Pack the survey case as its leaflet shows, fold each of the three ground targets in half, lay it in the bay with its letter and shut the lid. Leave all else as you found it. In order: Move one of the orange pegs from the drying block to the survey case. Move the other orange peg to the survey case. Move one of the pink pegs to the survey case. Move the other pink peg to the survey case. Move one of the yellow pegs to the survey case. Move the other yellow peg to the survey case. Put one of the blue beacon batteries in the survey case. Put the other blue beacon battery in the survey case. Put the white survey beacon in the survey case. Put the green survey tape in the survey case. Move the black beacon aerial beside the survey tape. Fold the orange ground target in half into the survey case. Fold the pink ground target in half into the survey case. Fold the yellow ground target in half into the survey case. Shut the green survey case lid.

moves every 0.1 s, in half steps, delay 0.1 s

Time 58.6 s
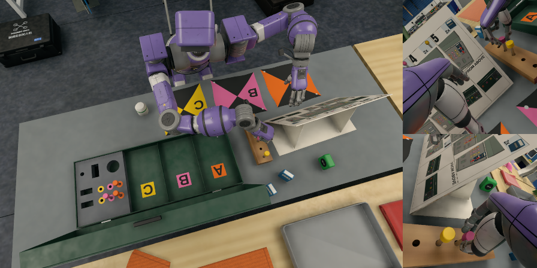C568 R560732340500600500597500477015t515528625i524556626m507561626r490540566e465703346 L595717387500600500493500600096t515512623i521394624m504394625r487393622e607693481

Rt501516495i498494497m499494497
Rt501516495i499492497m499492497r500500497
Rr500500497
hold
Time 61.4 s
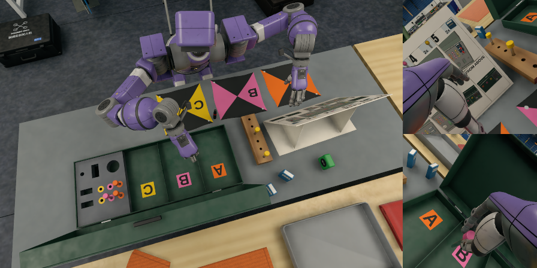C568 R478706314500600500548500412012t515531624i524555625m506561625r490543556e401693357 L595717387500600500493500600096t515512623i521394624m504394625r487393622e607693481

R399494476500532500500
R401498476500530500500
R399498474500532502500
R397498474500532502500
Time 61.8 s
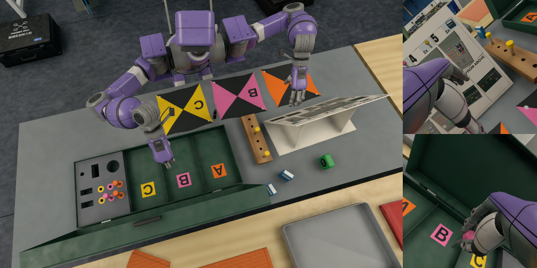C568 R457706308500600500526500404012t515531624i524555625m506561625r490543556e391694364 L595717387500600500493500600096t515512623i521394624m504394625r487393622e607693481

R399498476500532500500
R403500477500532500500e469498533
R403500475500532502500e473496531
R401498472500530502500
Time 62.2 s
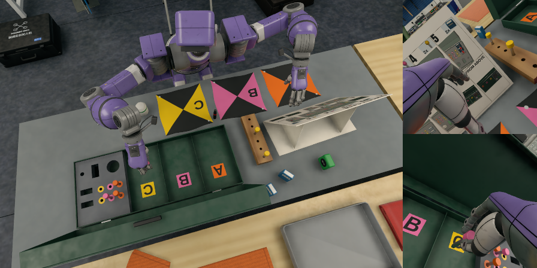C568 R436706303500600500503500400012t515531624i524555625m506561625r490543556e384694371 L595716387500600500493500600096t515512623i521394624m504394625r487393622e607692481

R403498469500528502500
R405500469500526500500
R405502467500524500500
R405502465498522502500
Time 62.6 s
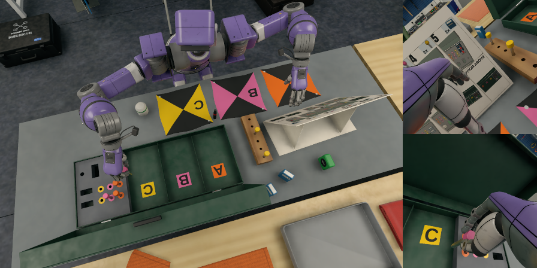C568 R418705297500600501485501401012t515531624i524555625m506561625r490543556e382694374 L595717387500600500493500600096t515512623i521394624m504394625r487393622e607692481

R405504465498522502500
R409516467500520500500
R421532469500516500500
R451550480498510502500
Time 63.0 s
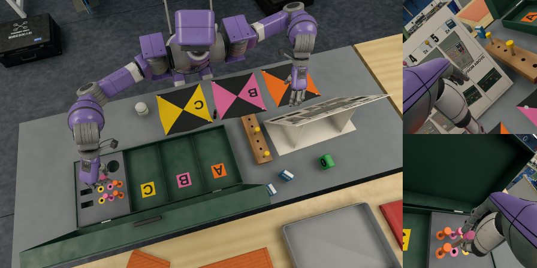C568 R396708290501600501468501405012t515531624i524555625m506561625r490543556e381695375 L595717387500600500493500600096t515512623i521394624m504394625r487393622e607692481

R484560493498504502500
R498554500
R500538502
R500520500t502515496m500490496
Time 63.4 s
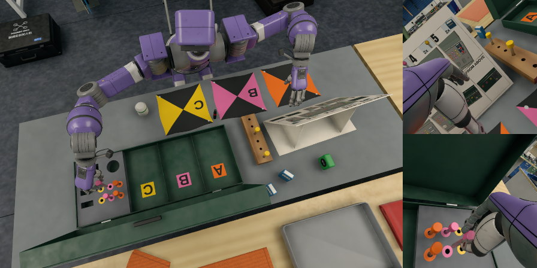C568 R392719288500600500466500406012t515531624i524555625m506561625r490543556e379698378 L595717387500600500493500600096t515512623i521394624m504394625r487393622e607692481

R500506500
hold
hold
hold
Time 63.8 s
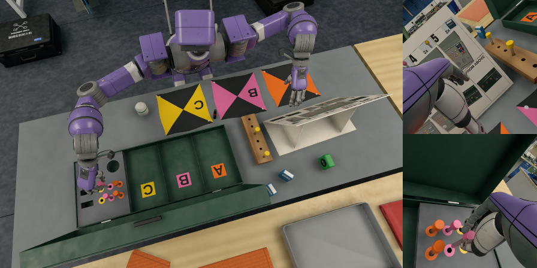C568 R392720288500600500466500406012t515531624i524555625m506561626r490543556e378698378 L595717387500600500493500600096t515512623i521394624m504394625r487393622e607692481

R502504502
R502510502502500502500
R502516504502500504500
R502522502502500504500e496498504
R500524502
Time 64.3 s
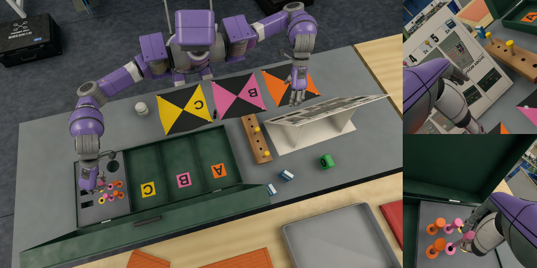C568 R392723288498600501466501406012t515531624i524555625m506561626r490543556e378698379 L595717387500600500493500600096t515512623i521394624m504394625r487393622e607693481

R500524502
R500526502
R500526502
R500526502
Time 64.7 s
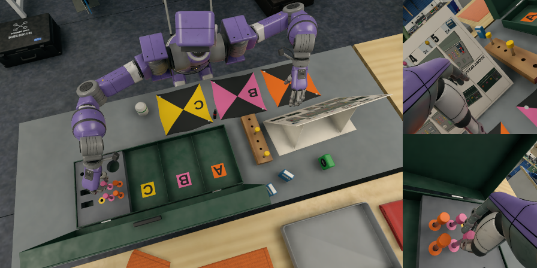C568 R392727289498600502466501406012t515531624i524555625m506561626r490543556e377699380 L595716387500600500493500600096t515512623i521394624m504394625r487393622e607693481

R500526502
R500522500
R500514498
hold
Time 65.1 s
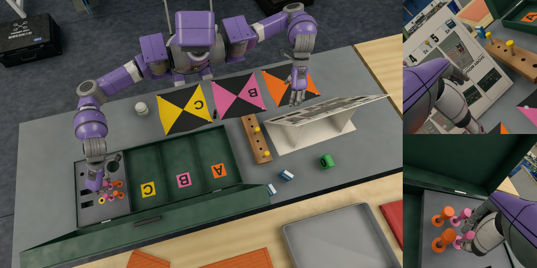C568 R392732289498600501466500406012t515531624i524555625m506561625r490543556e377700381 L595717387500600500493500600096t515512623i521394624m504394625r487393622e607693481

R500508500
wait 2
Rt500508498i499497499m500495498
Rt499500500i500501500m500499500
Rt500499500m500501500
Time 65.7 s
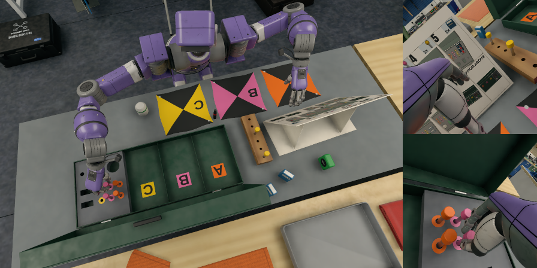C568 R392733289498600501466500406012t516531624i524555625m506561625r490543556e377700381 L595717387500600500493500600096t515512623i521394624m504394625r487393622e607693481

Rt500499500i500502500m500502500
Rt500498500i500503500m500502500
Rt500498500i500503500m500503500
Rt500493500i500513501m500508500r500499504
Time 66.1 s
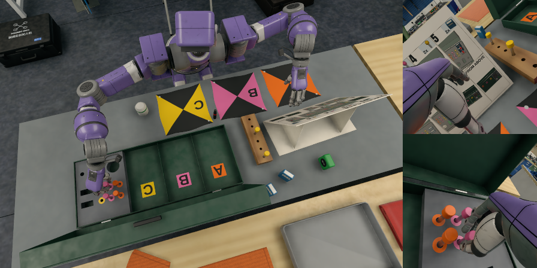C568 R392734289498600502466501406017t515528625i524557625m506563626r490543556e377700381 L595717387500600500493500600096t515512623i521394624m504394625r487393622e607693481

Rt500491500i500515501m500510500r500499505
Rt500494500r500499505
Rr500499505
Rr500499505
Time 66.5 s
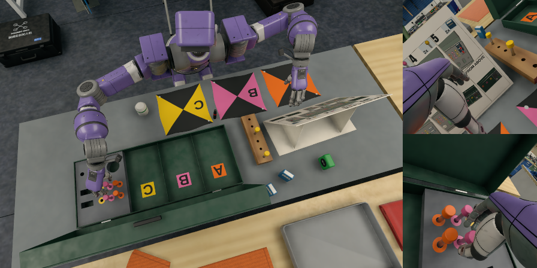C568 R392734289498600502466501406037t515520625i524572626m506573626r490541561e377700381 L595717387500600500493500600096t515512623i521394624m504394625r487393622e607693481

hold
hold
Rr500500501
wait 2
R500488500t500499500i499502500
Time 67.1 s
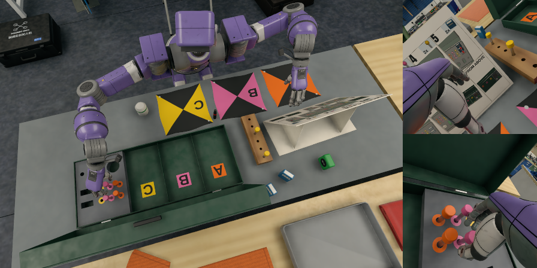C568 R392733289498600502466501406038t515520625i524573626m506574626r490540566e377700381 L595717387500600500493500600096t515512623i521394624m504394625r487393622e607693481

R500474500
R500452500
R506438504500498500500
R533434515500490500500
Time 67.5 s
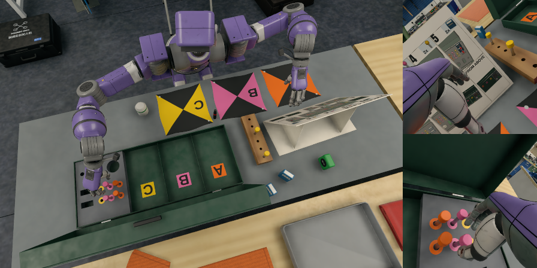C568 R392725289498600501466501406040t515519625i523575626m506574626r490540566e378699380 L595717387500600500493500600096t515512623i521394624m504394625r487393622e607693481

R561444528500482498500
R581462535500474498500
R589476539500470498500
R596486541500468498500e496492504
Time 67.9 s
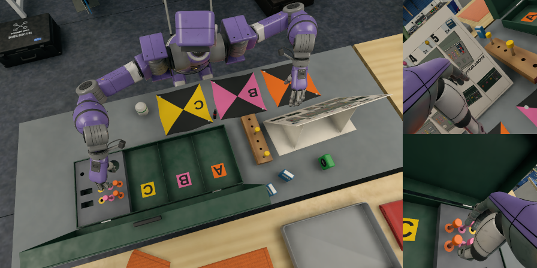C568 R405716295498600501480500402040t515519625i523575626m506574626r490540566e378697379 L595717387500600500493500600096t515512623i521394624m504394625r487393622e607693481

R596492541500470496500
R595498539500470498500
R599502538500468498500
R599502536502468498500
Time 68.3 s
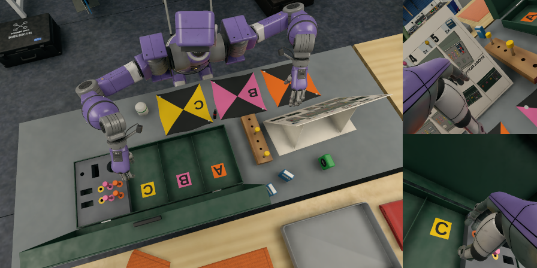C568 R428715304499600499505499400040t515519625i523575626m506574626r490540566e378697378 L595717387500600500493500600096t515512623i521394624m504394625r487393622e607693481

R601502536502468498500
R599504536502468500500
R603504536500468500500e527496465
R599502534500470500500e529494465
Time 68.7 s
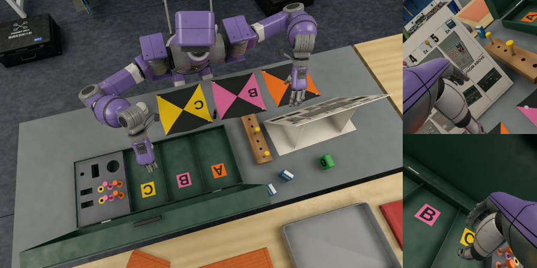C568 R449715312499600500528500404040t515519625i523575626m506574626r490540566e383697372 L595717387500600500493500600096t515512623i521394624m504394625r487393622e607693480

R597500537500468498500
R597502537502468498500
R599504536502468500500
R599502532500470500500
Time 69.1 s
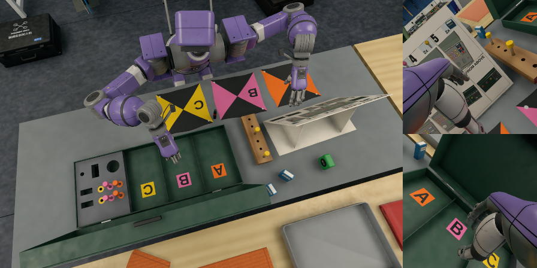C568 R470716320499600500549501413040t515519625i523575626m506574626r490540566e392696363 L595717387500600500493500600096t515512623i521394624m504394625r487393622e607693481

R597502533500470498500e553496458
R595506533500468498500e559496460
R595506535500468500500e561498462
R597504537500470500500e569500461
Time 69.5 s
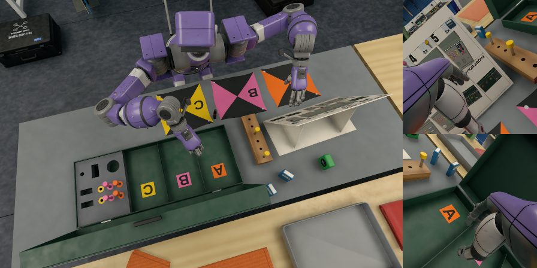C568 R490716327499600500567500426040t515519625i523575626m506574626r490540566e404696354 L595716387500600500493500600096t515512623i521394624m504394625r487393622e607693481

R599504538500470498500e573498463
R599506538500468498500e575500467
R599502538500468500500
R597500537500470500500
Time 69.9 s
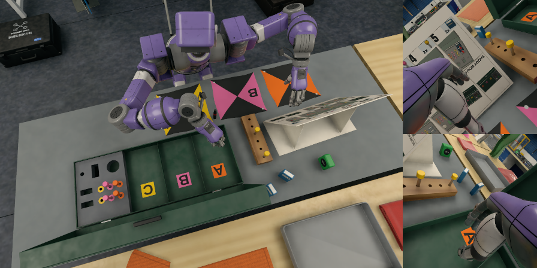C568 R511717335499600500582500443040t515519625i523575626m506574626r490540566e421695347 L595716387500600500493500600096t515512623i521394624m504394625r487393622e607693480

R599504534500468500500
R601504536500468498500
R601504538500470498500e588496491
R603506534500476498500
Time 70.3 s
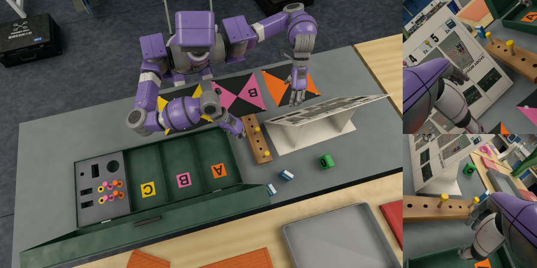C568 R530718342499600500592501461040t515519625i523575626m506574626r490540566e435696344 L595717387500600500493500600096t515512623i521394624m504394625r487393622e607693480

R603508526500480498500
R601518522500484498500
R595526519500488498500
R565544514500492500500
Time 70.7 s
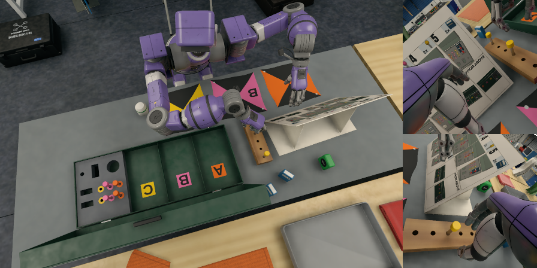C568 R551720348499600500597501474040t515519625i523575626m506574626r490540566e455695344 L595717387500600500493500600096t515512623i521394624m504394625r487393622e607693481

R534556509e522526505
R510552504e500524500
R502538500
R500520500500500498500
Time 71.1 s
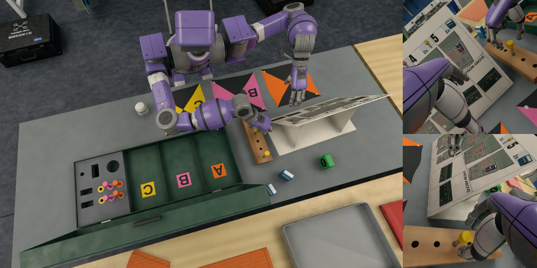C568 R558732350499600500597501477040t515519625i523575626m506574626r490540566e462701346 L595717387500600500493500600096t515512623i521394624m504394625r487393622e607693481

R500506498
hold
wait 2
Rt500506500i500493500m500494500
hold
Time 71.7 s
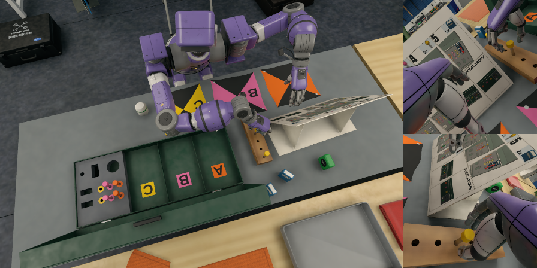C568 R558732349500600500597500477040t515519625i523574626m506574626r490540566e462702346 L595717387500600500493500600096t515512623i521394624m504394625r487393622e607693481

Rt500506500i500493500m500494500
Rt500505500i500493500m500494500
Rt500505500i500493500m500494500
Rt500505500i500493500m500494500
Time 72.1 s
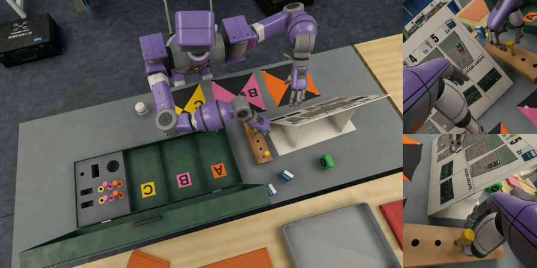C568 R558732349500600500597500477023t515527625i523564626m506565626r490540566e462702346 L595717387500600500493500600096t515512623i521394624m504394625r487393622e607693481

Rt500505499i500493499m500494499
Rt500500499i500498499m500494499
Rt500503499i500497499m500499499
Rt501509498i499495499m500498499r500500499
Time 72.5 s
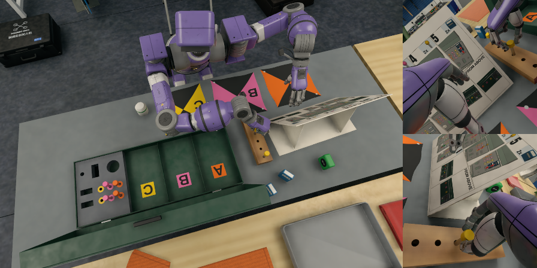C568 R558732349500600500597500477017t515527625i524560626m506559625r490540566e462702346 L595717387500600500493500600096t515512623i521394624m504394625r487393622e607693481

Rt501514497i499493498m500497498r500500497
hold
Rm500496498r500500497
R500492500r500500497
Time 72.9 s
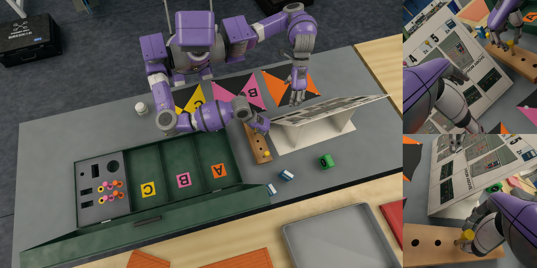C568 R558732349500600500597500477015t515530624i524560626m506560625r490541563e462702346 L595717387500600500493500600096t515512623i521394624m504394625r487393622e607693481

R500480500i498492498
R502462500t502513497r500500497
R502444500m500495498
R488432494500502500500r500501497
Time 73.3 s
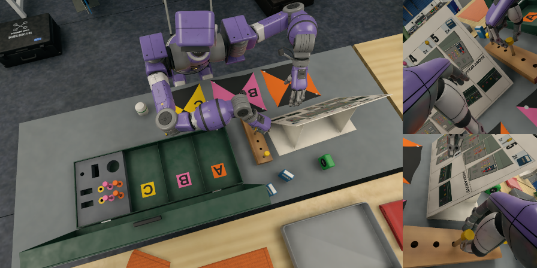C568 R558727349500600500597500477015t515530625i524560626m506560625r490541560e463698346 L595717387500600500493500600096t515512623i521394624m504394625r487393622e607693481

R463430483500508500500
R439438472500514500500e450464492
R419452465500518500500i499491497r500501498e432472490
R410466459500520502500e422484493
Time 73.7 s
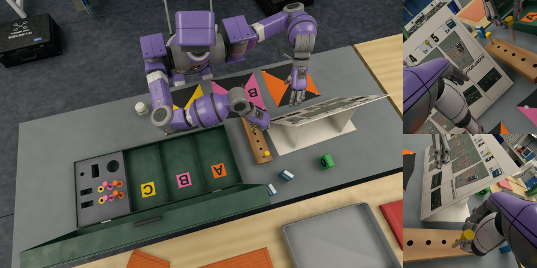C568 R549714345500600500595500470014t515530625i524560626m506560625r490542557e454691344 L595717387500600500493500600096t515512623i521394624m504394625r487393622e607693480

R404472455500522502500t502514496r499501499e418490497
R406480457500524500500t502516495i498491496m499494497e420494501
R406488459500528500500
R408494459500530502500m500494498
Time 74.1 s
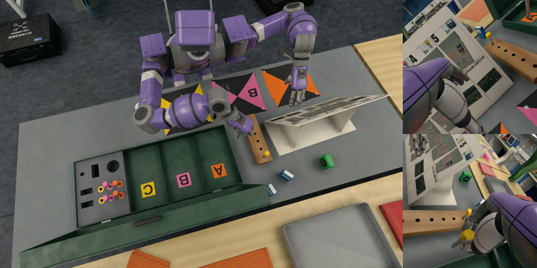C568 R532708337500600500590500457014t515530625i525559626m506560625r489543556e441690344 L595716387500600500493500600096t515512623i521394624m504394625r487393622e607692481

R406496459500532502500
R408498459500530502500
R408498455500530500500
R406496453500532500500e429498523
